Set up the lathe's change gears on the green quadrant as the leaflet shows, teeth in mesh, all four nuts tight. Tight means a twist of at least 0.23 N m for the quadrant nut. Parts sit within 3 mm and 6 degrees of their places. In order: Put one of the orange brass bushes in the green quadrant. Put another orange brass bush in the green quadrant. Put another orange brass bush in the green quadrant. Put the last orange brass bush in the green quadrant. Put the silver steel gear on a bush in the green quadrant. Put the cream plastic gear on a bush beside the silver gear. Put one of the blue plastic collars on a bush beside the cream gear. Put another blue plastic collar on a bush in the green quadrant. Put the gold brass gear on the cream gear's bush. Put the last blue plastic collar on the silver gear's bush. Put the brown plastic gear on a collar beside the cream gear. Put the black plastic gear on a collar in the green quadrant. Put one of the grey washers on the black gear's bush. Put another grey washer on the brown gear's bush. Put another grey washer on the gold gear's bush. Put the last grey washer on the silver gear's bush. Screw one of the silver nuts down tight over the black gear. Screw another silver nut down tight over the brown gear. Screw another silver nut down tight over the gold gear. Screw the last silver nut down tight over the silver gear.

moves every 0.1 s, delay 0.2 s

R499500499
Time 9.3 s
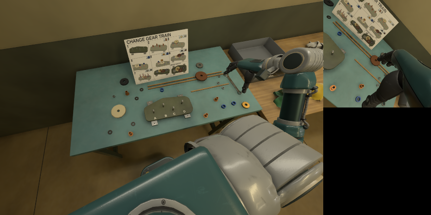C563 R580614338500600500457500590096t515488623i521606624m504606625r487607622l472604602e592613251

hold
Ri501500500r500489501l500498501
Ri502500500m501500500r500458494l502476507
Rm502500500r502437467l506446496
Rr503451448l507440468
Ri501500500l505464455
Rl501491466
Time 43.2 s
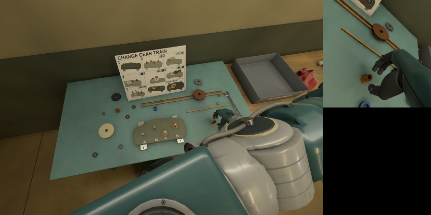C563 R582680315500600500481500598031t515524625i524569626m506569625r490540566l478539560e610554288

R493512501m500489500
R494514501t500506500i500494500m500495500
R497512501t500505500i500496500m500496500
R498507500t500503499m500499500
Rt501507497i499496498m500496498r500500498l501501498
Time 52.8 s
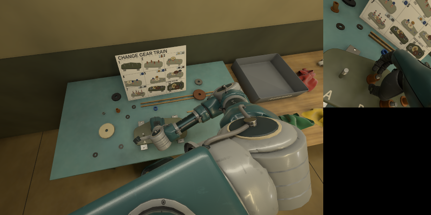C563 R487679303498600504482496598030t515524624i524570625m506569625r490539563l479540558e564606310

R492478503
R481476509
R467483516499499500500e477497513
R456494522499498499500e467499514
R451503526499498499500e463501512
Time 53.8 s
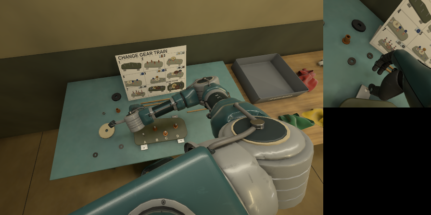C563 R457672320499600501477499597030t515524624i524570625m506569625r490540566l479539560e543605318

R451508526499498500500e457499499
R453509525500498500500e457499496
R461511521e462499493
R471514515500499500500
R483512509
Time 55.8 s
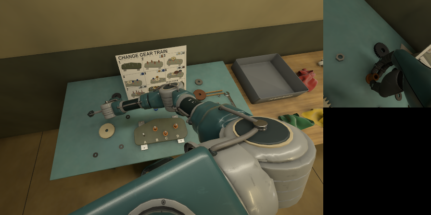C563 R425686337500600500473500596012t515534624i523562625m506560625r490540565l479539559e510607312

Rr500500497
Rt500506498i499495499m500497499r500500497l500500498
Rt500505499i500497500m500498500r500500497l500500498
Ri500497499r500500497l500500498
R500496499m500498499l500501498
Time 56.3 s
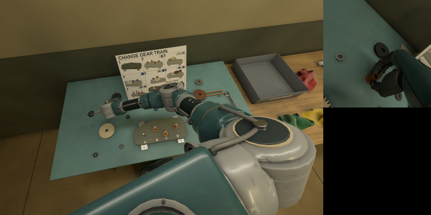C563 R425686337500600500473500596010t516535623i523561625m506559624r490540561l479539555e510607312

R500490499t500507498i499495499m500497499r500501498l500501498
R503482496
R507475491
R516474481502501501500r499501499l500501499e519494511
R528476472503502501500
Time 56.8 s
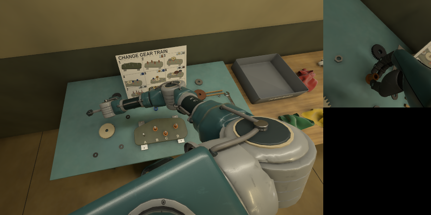C563 R426681336500600501473499596011t515534624i524561625m506559625r491541557l479540552e512606313

R537482464503502500500t500509497i499495498m500496498r499501499
R541487460504502500500t500510497i499494498m500495498r500502499e531506501
R540490459505502500500t500511497e527507498
R539491459505503500500e524508495
R540492459504503500500t501510497e523509493
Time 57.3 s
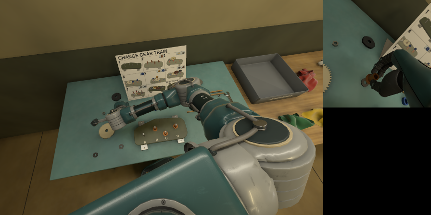C563 R442670320498600507476493597010t515535624i524561625m506559625r490542556l478541551e525606317

R541491460504502500500e523509492
R542492460504502500500e522509491
R540494459504502500500e519511489
R533498464503502500500e515511488
R525503473e511508490
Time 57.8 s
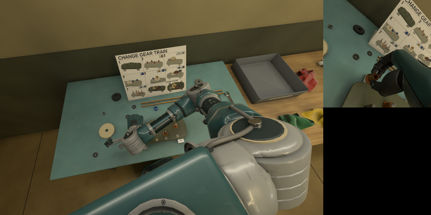C563 R463666301497599515480485597010t515535624i524561625m506559625r490543556l478541551e538610314

R514505484
R506504493t500506498i499496499m500497499
hold
hold
Rt501507498
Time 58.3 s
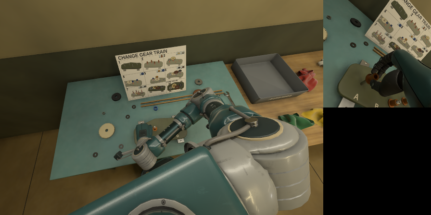C563 R472667292497599516482483597010t515534624i524561625m506559625r490543556l478541551e543614310

R499501498
R499503498501500501500
R499505498
R499504499
R499503499
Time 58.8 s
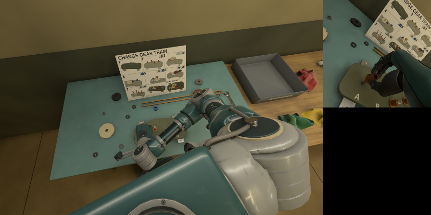C563 R472667291497599517482483597010t515534624i524561625m506559625r490543556l478541551e543614309

hold
R500501498
R500501499
hold
R499501500
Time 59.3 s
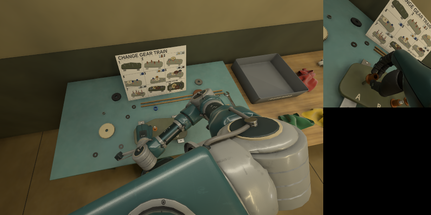C563 R472669292497598517482482597010t515534624i524561625m506559625r490543556l478541551e543615309

R499501501
R499501501
R499500501498500499500
R499500502494500499500
R499500502492500499500
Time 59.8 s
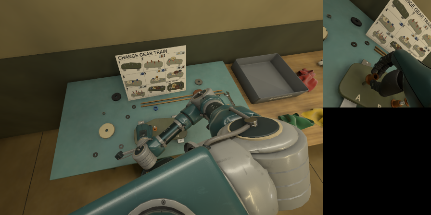C563 R472670292497599517482483597010t515534624i524561625m506558625r490543556l478541551e543614309

R499501502491500498500
R499501500493500498500
hold
hold
R500501498500500501500
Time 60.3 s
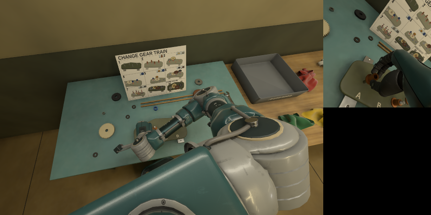C563 R472670293500600504482496598010t515534624i524561625m506558625r490543556l478541551e546612311

R500506497501500502500
R500511496503500503500
R499513497
R499513498
R499513498
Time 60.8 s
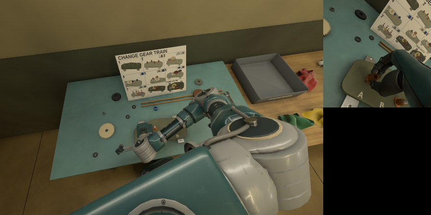C563 R472673292497600506482493598010t515534624i524561625m506559625r490543556l478541551e546613310

R499513498t501508498i499495498
R499508498t500507498m500498499
Rt501508498m500497498
Rt501509497i499494498m500496498
Rt502510497i499493498m499495498
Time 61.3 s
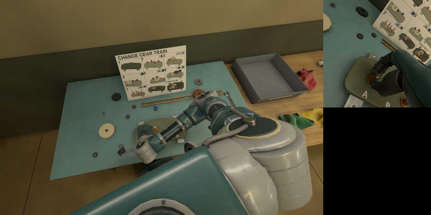C563 R472679293496600506482493598010t515535624i524561625m506559625r490543556l478541551e546615308

R499500499
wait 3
Rt501508497i499495498m500497499
R500500498t501503499i500498499m500499499
Rt500499500i500501500m500501500
Rt500499500i500501500m500501500
Rt500498500i500501500m500502500
Rt500498500i500502500m500502500
Rt500496500i500504500m500505500
Rt500490501i500510500m500512500r500499502l501498503
Rt500484501i500514500m501516500r500498506l500498505
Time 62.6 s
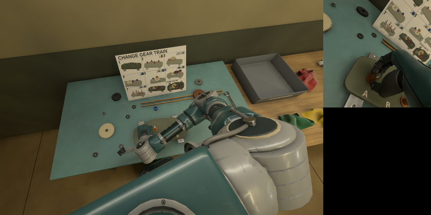C563 R472679292497600506482493598015t515532624i524564625m505562625r490543556l478541551e547615308

Rt500481500i500517500m501517500r500499504l500499504
Rt500481500i500517500m501517500r500497504l500500502
Rt500486500i500513500m500513500r500498504l500500502
hold
hold
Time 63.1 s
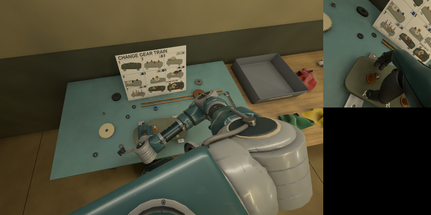C563 R472679292497600506482493598064t514508624i524587625m506586625r490540562l478540556e547615308

Rr500501501l501500502
Rr500501501
R499499498r500501501
R500492498l500500501
R501483499
R508476507500501500500
R516473518500503500500e520482514
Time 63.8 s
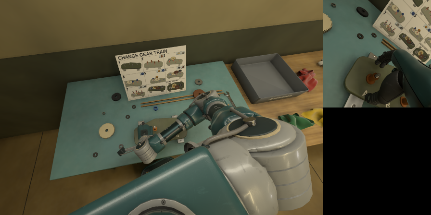C563 R472678292497600506482493598073t514503624i524591625m506591625r490540566l479539559e547615308

R527479530500504500500e532474515
R534489537499505500500e541470512
R538496540499506499500e545469507
R538498540500506499500e543468504
R538499540500506500500e541467500
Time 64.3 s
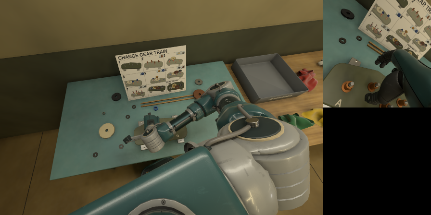C563 R482667304497600505487494599073t514503624i524591625m506591625r490540566l479539559e560605313

R540500541499507500500e539467497
R541500541499508500500e536469495
R541501540499508500500e532471493
R540502541500509500500e527474492
R540504541500509499500e523477492
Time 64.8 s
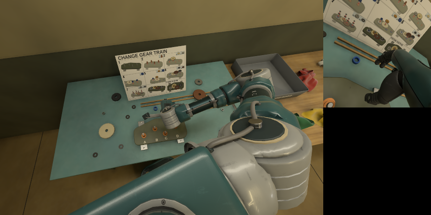C563 R503667325498600504499496600073t514503624i524591625m506591625r490540566l479539559e580589313

R539505541499509499500e518481493
R538505542499508500500e514482495
R538506542500508500500
R538507542500509500500
R539507540499509499500
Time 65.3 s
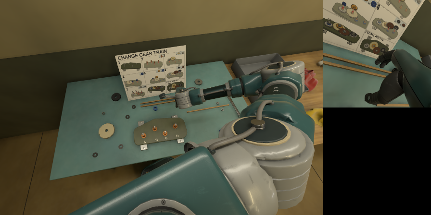C563 R524670348499600502515498599073t514503624i524591625m506591625r490540566l479539559e590577310

R539506539499508499500
R539506539500507500500
R539505540500507500500
R538505540500507499500e494499506
R536505540500507499500
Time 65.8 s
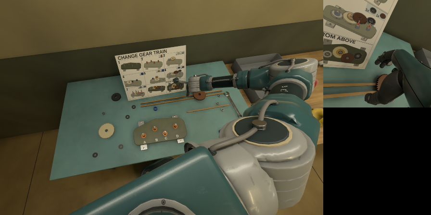C563 R542673367500600501528499596073t514503624i524591625m506591625r490540566l479539559e592574308

R536507540500506500500
R535511539500505500500
R528515530
R517520517501502499500
R507516505
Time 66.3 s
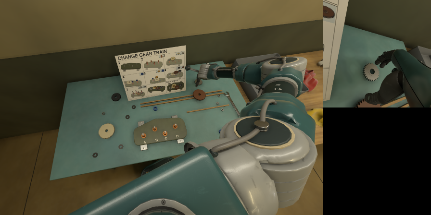C563 R564678391500600499540501592073t514503624i524591625m506591625r490540566l479539559e587577312

hold
hold
R500499498500500500500
hold
hold
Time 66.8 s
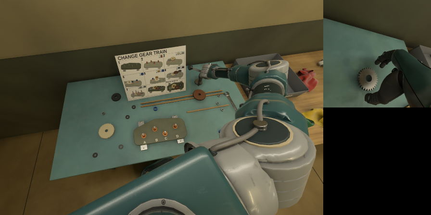C563 R569684396500600500541500591073t514503624i524591625m506591625r490540566l479539559e582582314

hold
R496503499
R493509500
R493512500
R495511500
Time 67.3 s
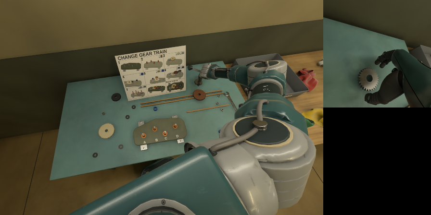C563 R568686396500600500541500591073t514503624i524591625m506591625r490540566l479539559e582582314

R498507499
R499503498
hold
R500501498
Rm500500501
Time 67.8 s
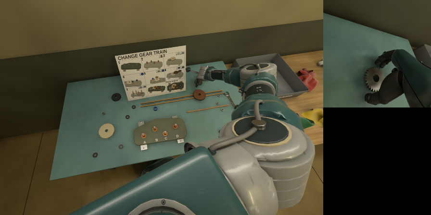C563 R566690397500600500541500591073t514503624i524591625m506591625r490540566l479539559e578586315

R500500498
Rt501501500i500498500m500498501
Rt501505500i500494500m500495500
R501500497500501501500
Rt500505500i500495500m500495500
Rt500505500i500495500m500495500
